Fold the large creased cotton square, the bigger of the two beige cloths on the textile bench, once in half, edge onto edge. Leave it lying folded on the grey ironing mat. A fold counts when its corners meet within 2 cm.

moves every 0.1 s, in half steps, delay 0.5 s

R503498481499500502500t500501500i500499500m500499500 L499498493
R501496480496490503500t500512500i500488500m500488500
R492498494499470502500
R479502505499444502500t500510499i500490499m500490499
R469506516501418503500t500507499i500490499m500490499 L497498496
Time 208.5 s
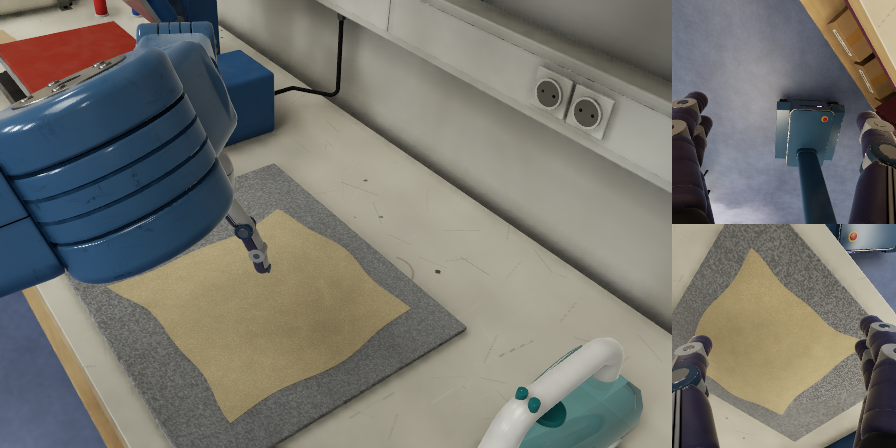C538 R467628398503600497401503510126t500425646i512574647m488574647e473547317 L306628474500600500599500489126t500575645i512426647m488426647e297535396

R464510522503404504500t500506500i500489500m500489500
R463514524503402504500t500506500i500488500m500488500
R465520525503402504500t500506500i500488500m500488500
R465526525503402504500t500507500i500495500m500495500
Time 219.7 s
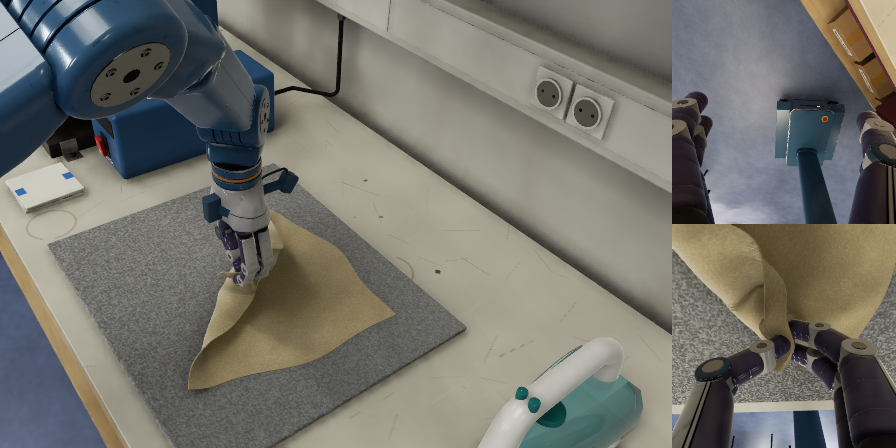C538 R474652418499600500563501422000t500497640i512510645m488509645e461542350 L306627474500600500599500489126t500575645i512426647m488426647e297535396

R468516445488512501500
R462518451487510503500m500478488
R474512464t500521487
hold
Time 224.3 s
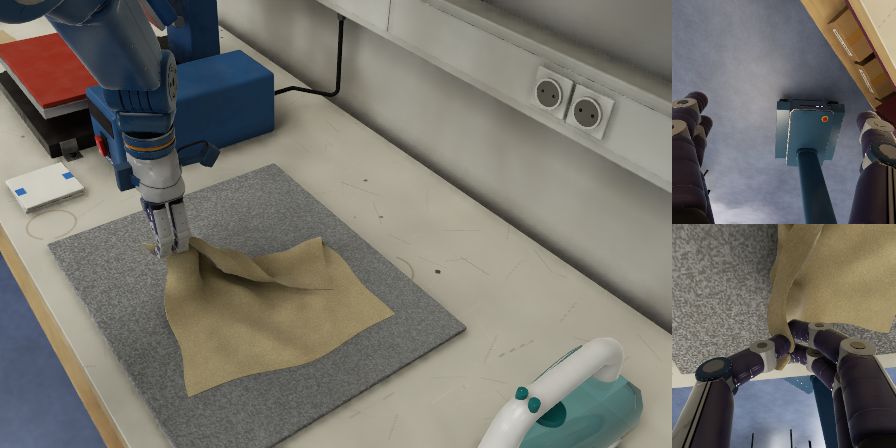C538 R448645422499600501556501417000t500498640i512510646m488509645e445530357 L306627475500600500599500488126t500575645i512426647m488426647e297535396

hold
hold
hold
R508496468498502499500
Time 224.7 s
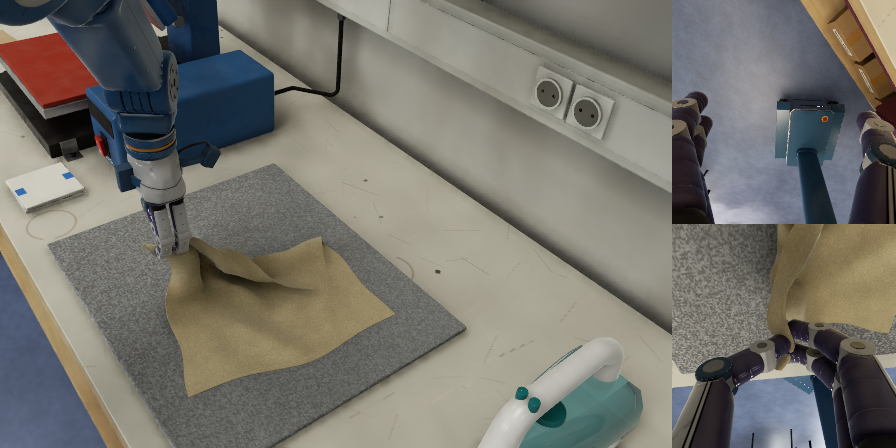C538 R448645422498600501556502417000t500498640i512510646m488509645e446530357 L306627475500600500599500489126t500575645i512426647m488426647e297535396

R513496444
R518496430496502500500
R520500431
R520508434493504501500
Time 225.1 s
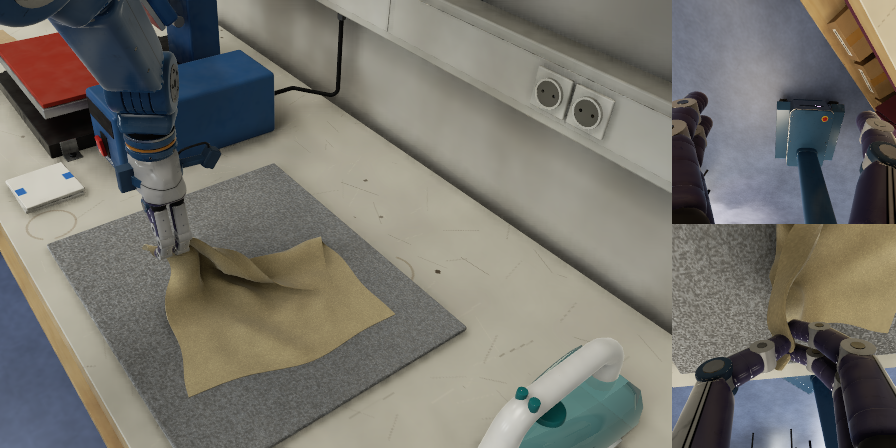C538 R448645422498600501556502417000t500498640i512510646m488509645e446530357 L306627474500600500599500489126t500575645i512426647m488426647e297535396

R521516437490504502500
R520524439488504501500m500477488
R521530441488504501500
R522536444490502502500
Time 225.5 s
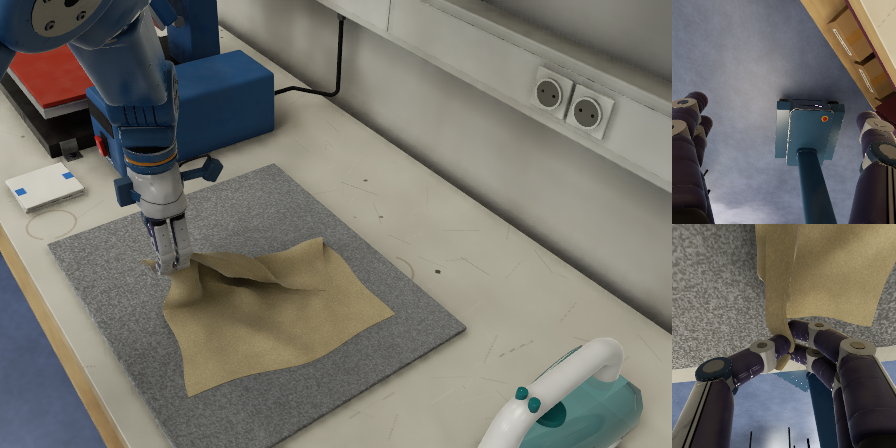C538 R450645413498600500555501417000t500498640i512510646m488509645e453530349 L306627474500600500599500489126t500575645i512426647m488426647e297535396

R521540450493502501500
R519542458493502501500t500521486
R519540467493502501500
R516534474
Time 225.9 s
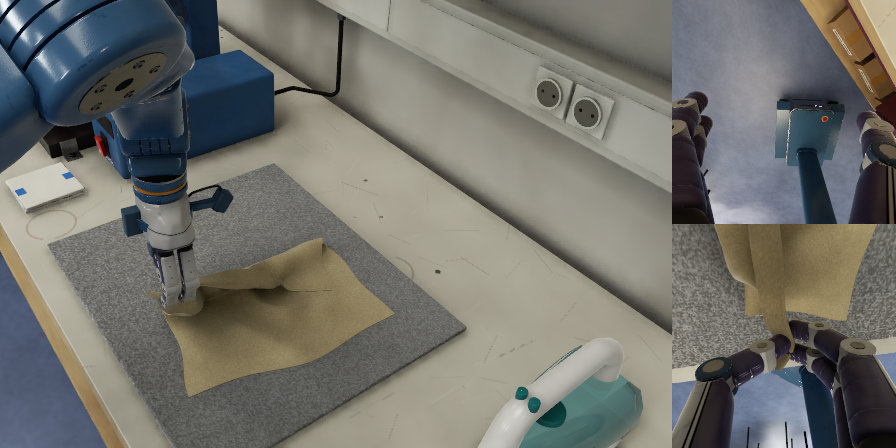C538 R454650403497600495554497416000t500497640i512510646m488509645e463537339 L306627475500600500599500489126t500575645i512426647m488426647e297535396

R512526477496502498500
R507512481498502499500
hold
R503494486
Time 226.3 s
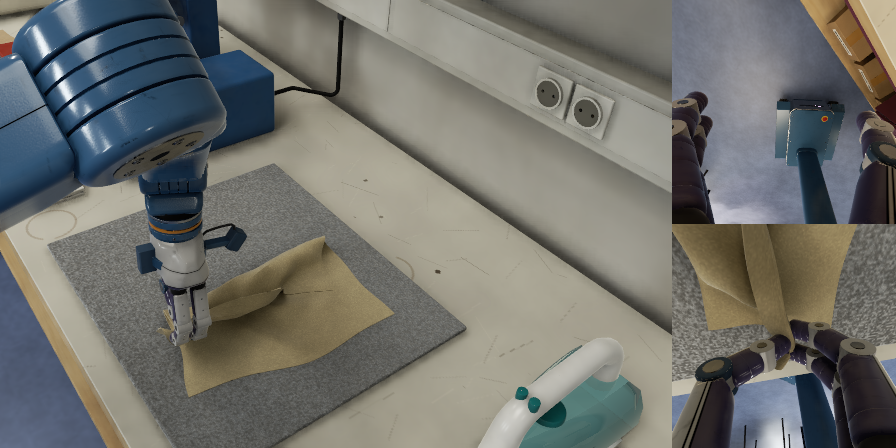C538 R458659396495599490553494415000t500497641i512510646m488508645e470546336 L306627474500600500599500489126t500575645i512426647m488426647e297535396

hold
hold
hold
hold
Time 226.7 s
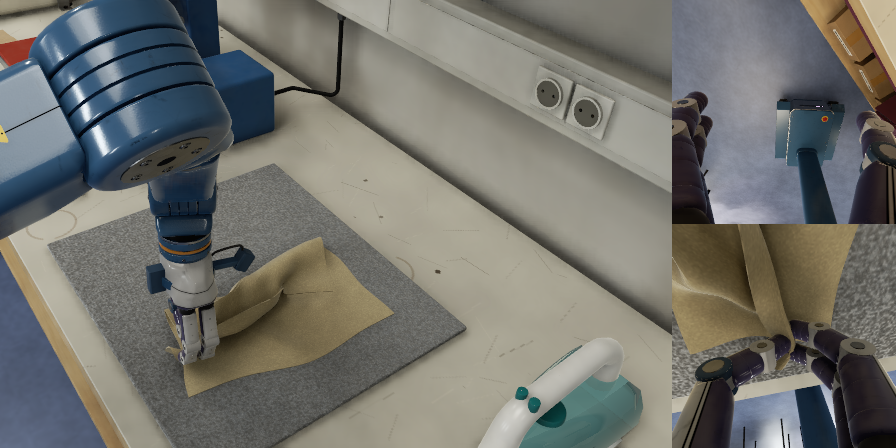C538 R460665394495599488552492415000t500497640i512510646m488508645e470549338 L306627475500600500599500489126t500575645i512426647m488426647e297535396

R501494485
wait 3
Rt500517489i500480489m500481490
Rt500499499i500496496m500498497
Rt500477504i500516500m500517501
Rt500469505i500523501m500524501
Rt500470505i500523502m500524502
Rt500485502i500513501m500513501
Rt500495500m500505500
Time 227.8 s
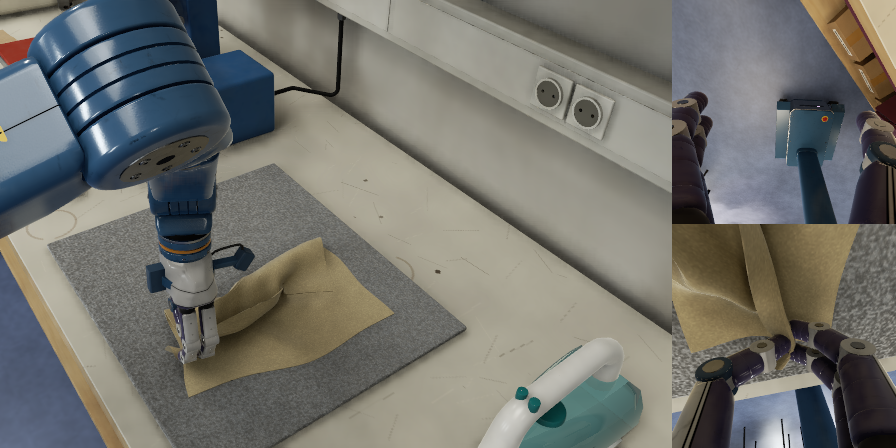C538 R460664395495599489552493415000t500497641i512510646m488509645e470549338 L306627474500600500599500489126t500575645i512426647m488426647e297535396

Ri500501500
R507492477495502502500
R519486463492502503500
R527478451488498505500
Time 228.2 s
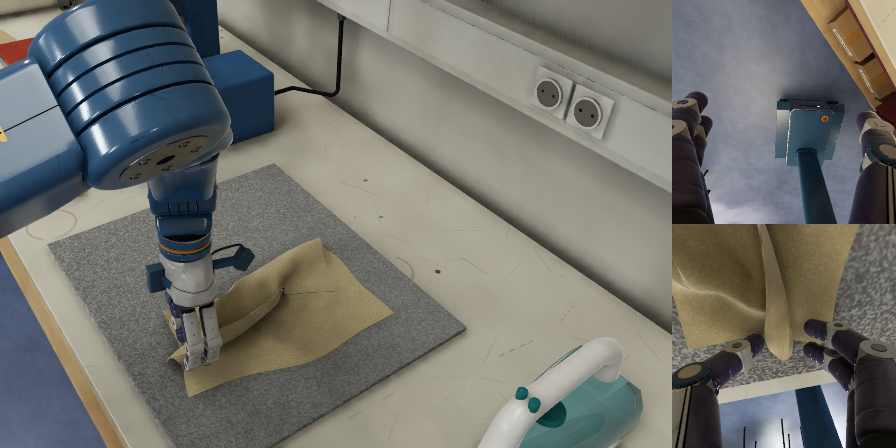C538 R460664395495599489552493415041t500470645i512529647m488528646e470549338 L306627474500600500599500489126t500575645i512426647m488426647e297535396

R528470445487496504500
R527462451487494503500
R528456463491492500500
R529454479493492496500
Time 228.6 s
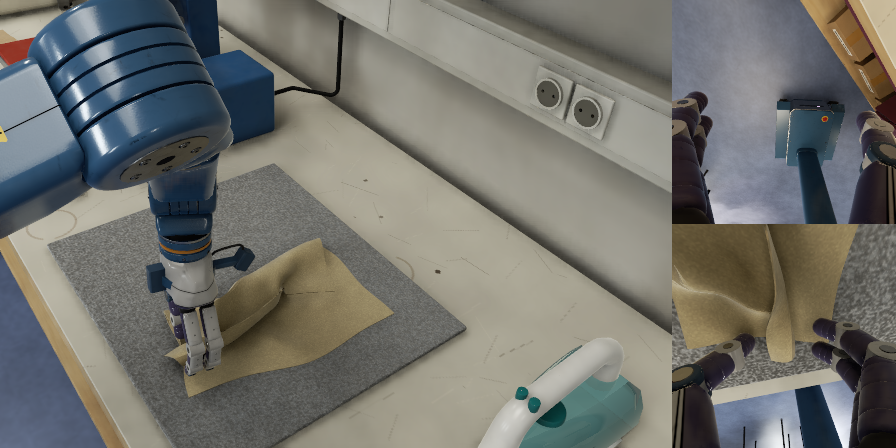C538 R460664394495599488552492415050t500465645i512533647m488533647e470549338 L306627474500600500599500489126t500575645i512426647m488426647e297535396

R530456491496492495500
R538466513501492494500
R555482542511494492500
R563496562517494489500
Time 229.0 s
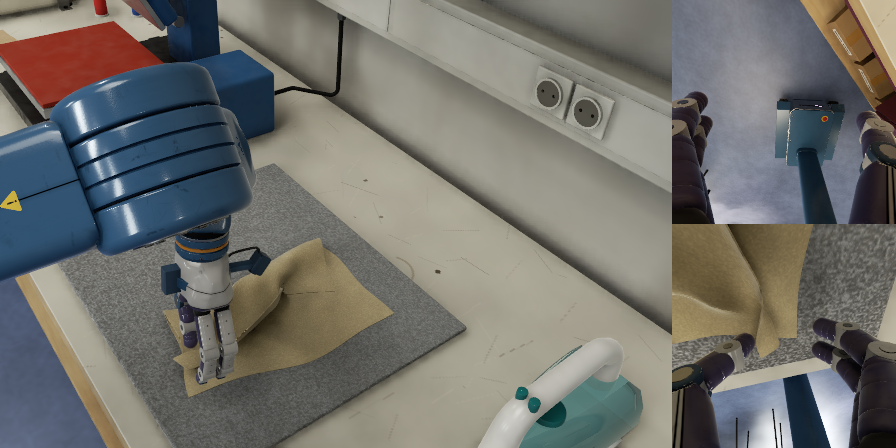C538 R464661388493598481553488416050t500465645i512533647m488533647e475555328 L306627474500600500599500489126t500575645i512426647m488426647e297535396

R564500567520494488500
R564500569523494487500
R564500569524494488500
R566500568524494488500
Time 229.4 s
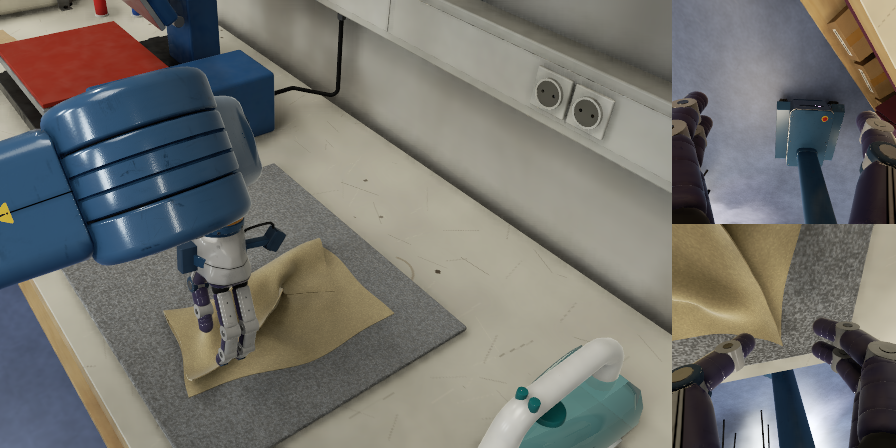C538 R472652390497598479559485421050t500465645i512533647m488533647e474552327 L306627474500600500599500489126t500575645i512426647m488426647e297535396

R568500569524494488500
R565500570523494487500
R561498570523496487500
R545496552519496489500
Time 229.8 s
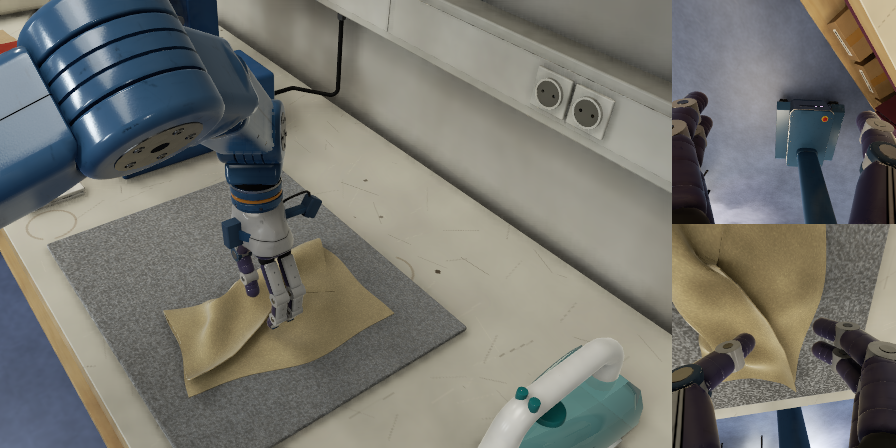C538 R485653406506600492561490422050t500465645i512533647m488533647e469547340 L306627475500600500599500489126t500575645i512426647m488426647e297535396

R520496522
hold
hold
hold
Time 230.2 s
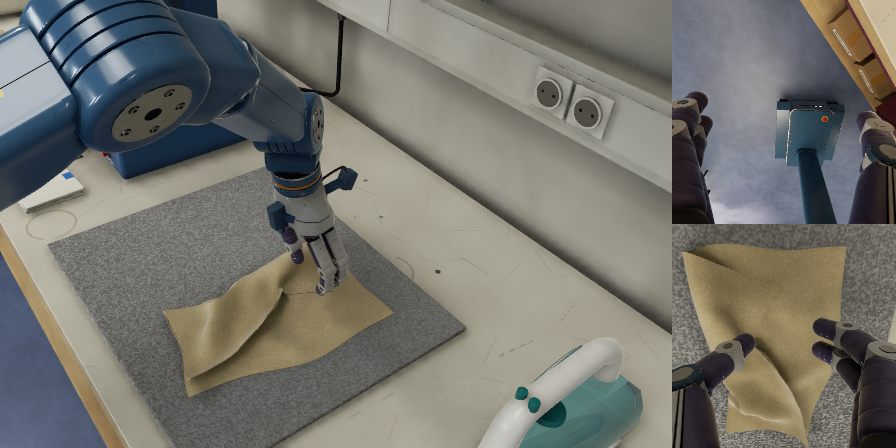C538 R499653423514599508564497424050t500465645i512533647m488533647e464549351 L306627474500600500599500489126t500575645i512426647m488426647e297535396

R502496488501502498500
R498500490t500506500i500494500m500494500
R488514498504502497500t500512500i500488500m500488500
R476530508505500496500t500512500i500488500m500488500
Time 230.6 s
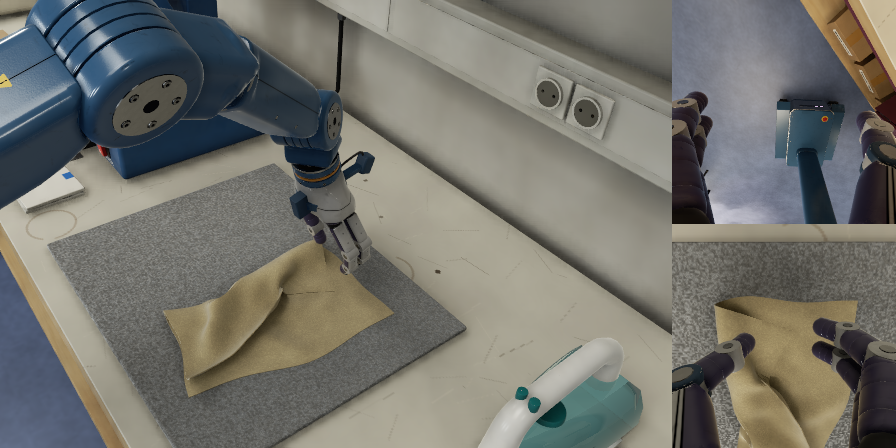C538 R505654432517597516566501425050t500465645i512533647m488533647e462552357 L306627475500600500599500489126t500575645i512426647m488426647e297535396

R475536510505500496500t500512500i500488500m500488500
R478536507505500496500t500506500i500495500m500495500
R488530498505502496500t500509497i500493498m500493498
R493526492t500504500i500495500m500495500
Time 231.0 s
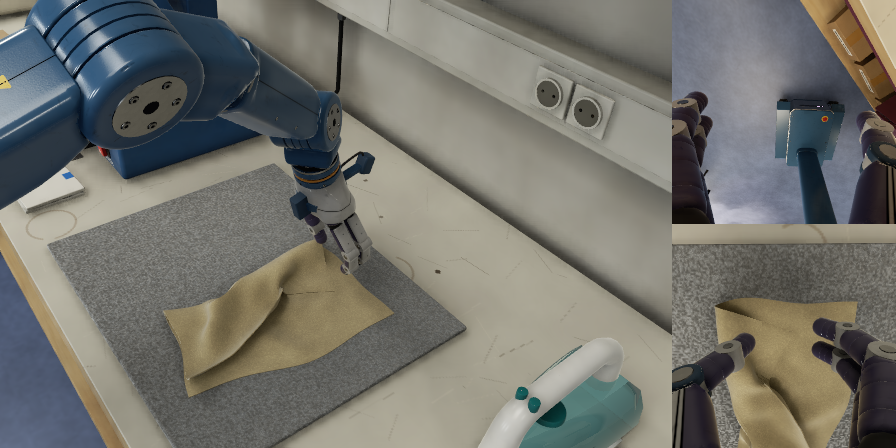C538 R505654432518597517566501425049t500466645i512532647m488532647e462552356 L306627474500600500599500489126t500575645i512426647m488426647e297535396

R497520487t500504500
R500514487i500497501m500497501
R500506487t500511496i500491497m500491497
Rt500499501i500499500m500499500
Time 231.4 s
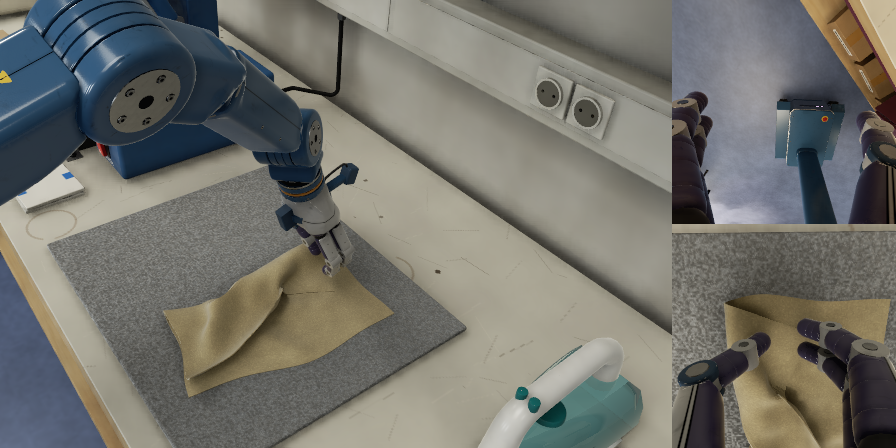C538 R501661436520596521566502425021t500480645i512519647m488519647e460554362 L306627475500600500599500489126t500575645i512426647m488426647e297535396

Rt500503499i500497499m500497499
Rt500495502i500503501m500503501
Rm500503502
Rm500504502
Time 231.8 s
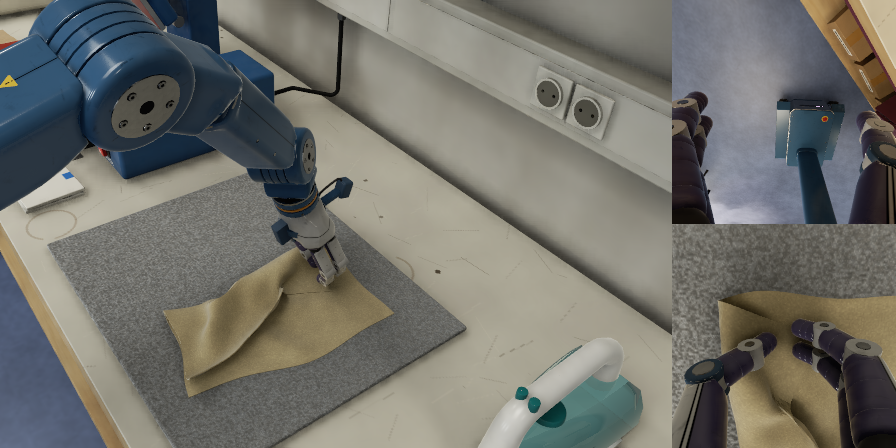C538 R500667437521595522566502425011t500485645i512514647m488514647e459557364 L306627474500600500599500489126t500575645i512426647m488426647e297535396

hold
R500496487m500504502
hold
Rm500505502
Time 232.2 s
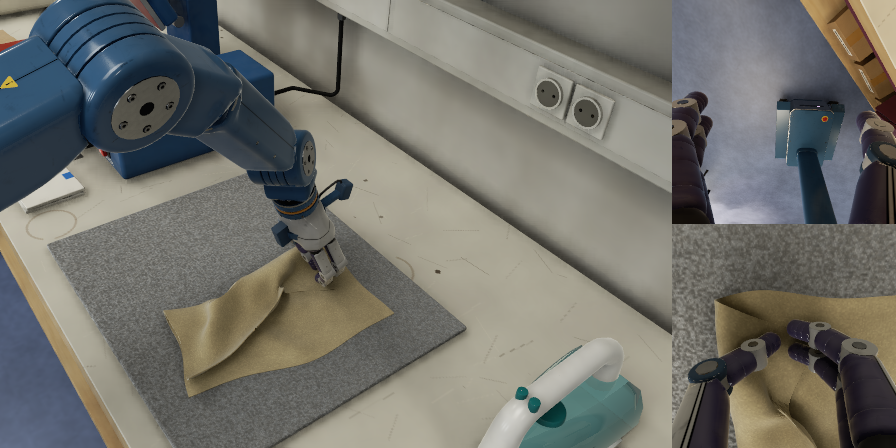C538 R500667437521595522566502425006t500488644i512511646m488511645e459557364 L306627474500600500599500489126t500575645i512426647m488426647e297535396

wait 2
Rm500505502
R506498485
R517496480m500506502
R529496474
R533498470m500506502
R533496470
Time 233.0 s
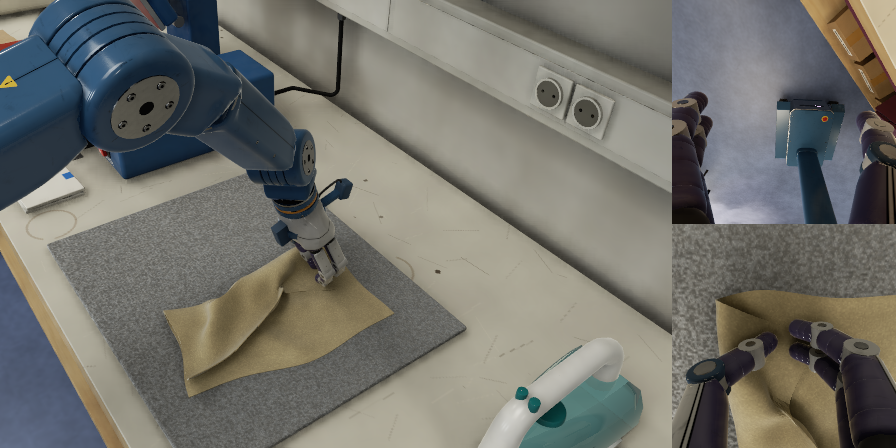C538 R500667437521595522566503425009t500486645i512512646m488512646e459557364 L306627474500600500599500489126t500575645i512426647m488426647e297535396

R533496470
R533496470
R533496470m500506502
R533496472
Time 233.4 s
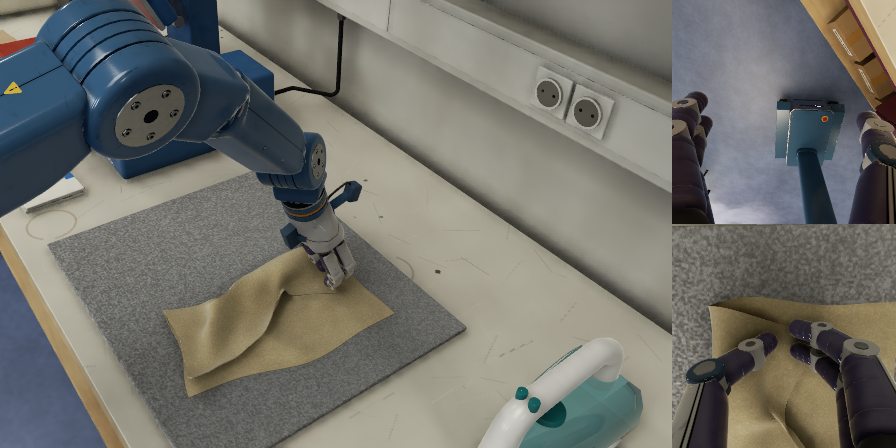C538 R504667435521595522566503425009t500486645i512512646m488513646e460558363 L306627474500600500599500489126t500575645i512426647m488426647e297535396

R533496472
R533496472m500505502
R533496470m500506503
R527494473
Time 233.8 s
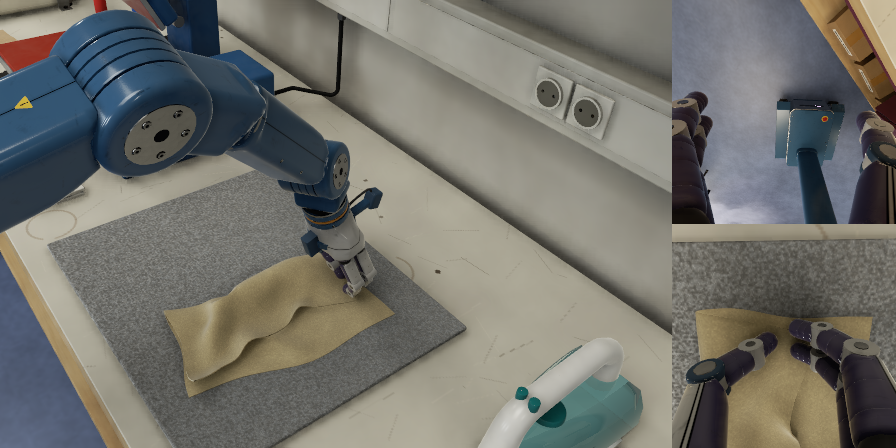C538 R511667431521595522566503425009t500486645i512512646m488513646e463560360 L306627474500600500599500489126t500575645i512426647m488426647e297535396

R515496479
R506496485
hold
hold
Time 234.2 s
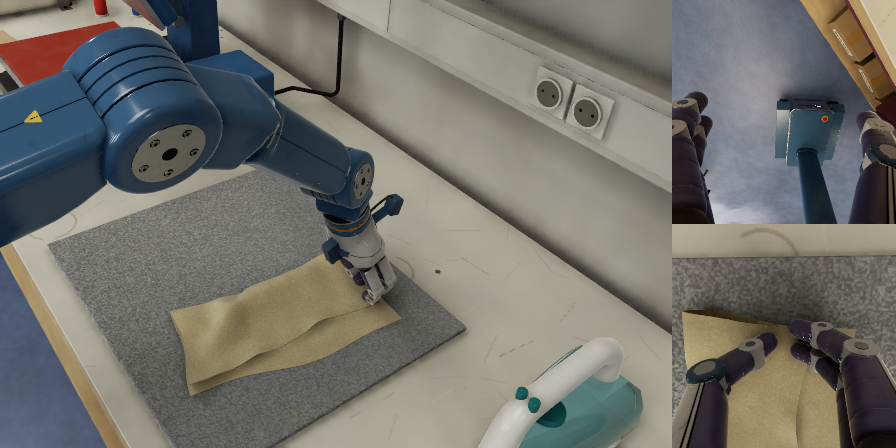C538 R518667428521595522566503425010t500486645i512512646m488513646e465562358 L306627474500600500599500489126t500575645i512426647m488426647e297535396

hold
R502496483m500505501
R509496473
R515494463
R517494459500500500500
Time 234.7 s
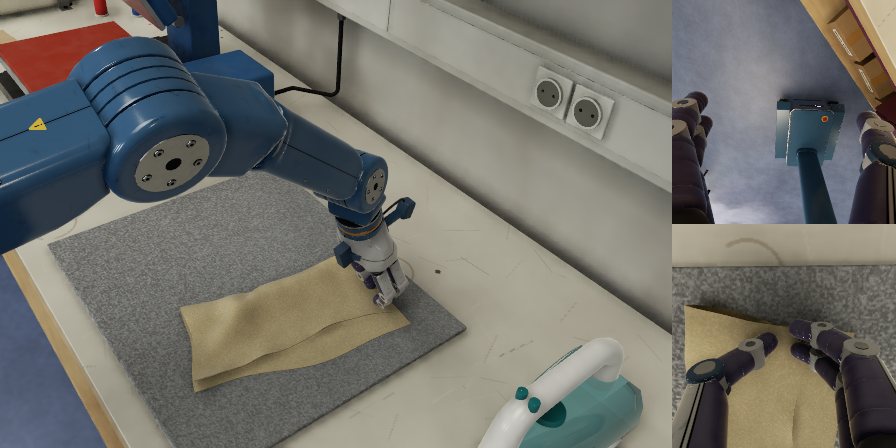C538 R521667426521595522566503425010t500486645i512512646m488513647e466564357 L305627474500600500599500489126t500575645i512426647m488426647e297535396

R518494457
R518494457
R515494463
hold
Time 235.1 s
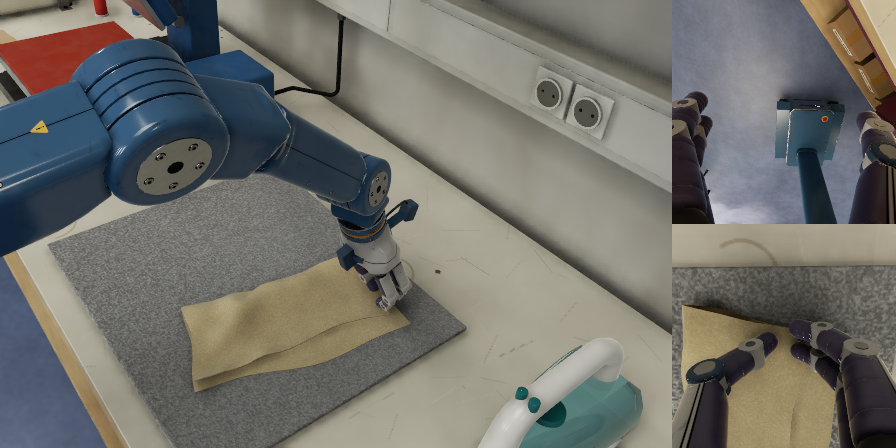C538 R522667425521595522566502425010t500486645i512512646m488513647e467564356 L306627475500600500599500489126t500575645i512426647m488426647e297535396

hold
R497494487
Rm500503501
hold
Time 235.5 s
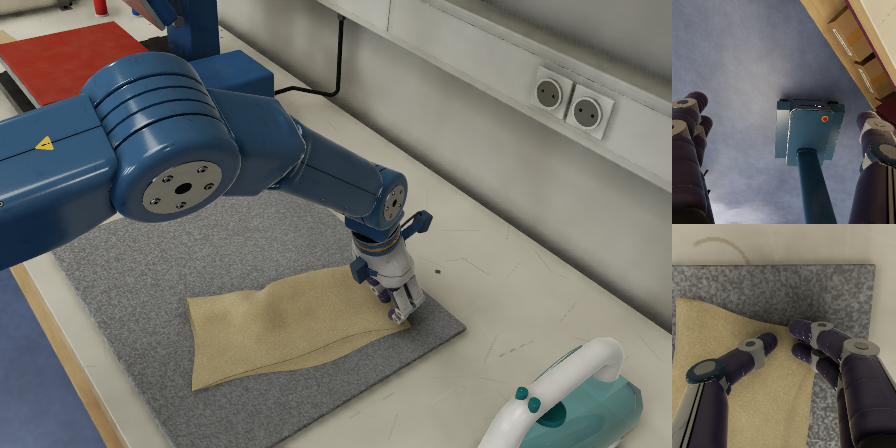C538 R526667419521595522566503425010t500486645i512512646m488514647e470564351 L306627474500600500599500489126t500575645i512426647m488426647e297535396

hold
hold
R496478487
R497466485m500502501
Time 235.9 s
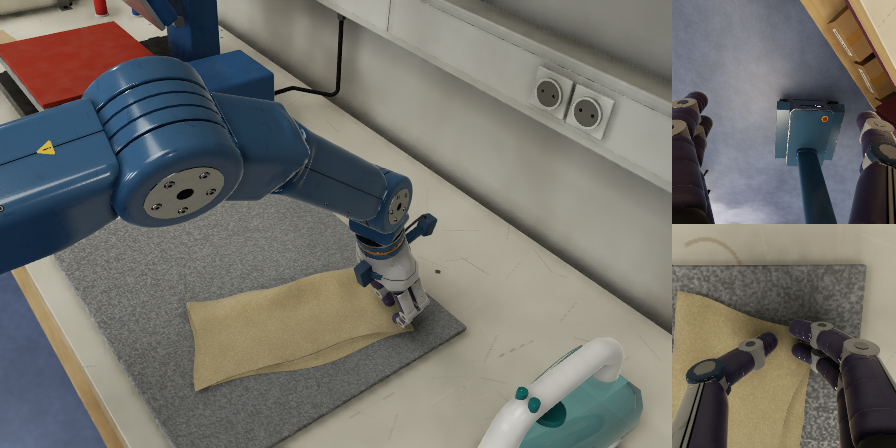C538 R527667418521595522566503425010t500486645i512512646m488514647e471564350 L306627474500600500599500489126t500575645i512426647m488426647e297535396

R498470486m500499500
Rm500497499
hold
hold
R486470488497502501500t500494500i500507500m500505499
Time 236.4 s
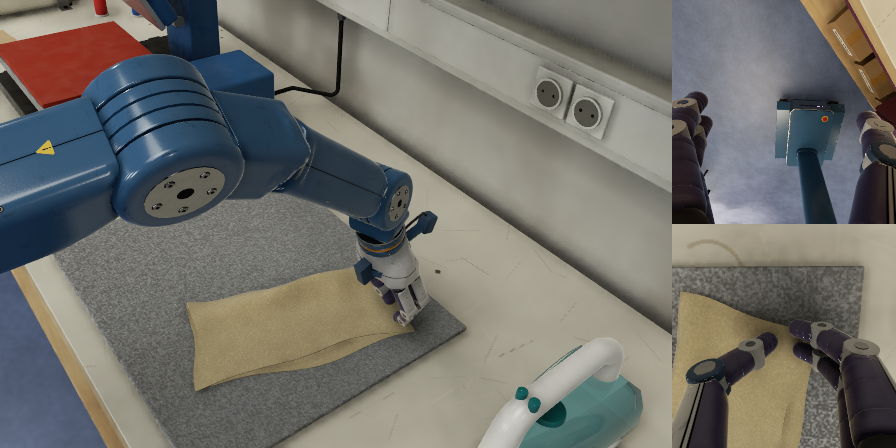C538 R527666418521595522566503425011t500486645i512512646m488515647e471563349 L306627475500600500599500489126t500575645i512426647m488426647e297535396

R473448491496500503500t500482500i500519500m500518499
R454432497495500504500t500471500i500530500m500529500
R434430502492502507500t500464500i500536500m500536500
R421436509490502506500t500462500i500536500m500535500
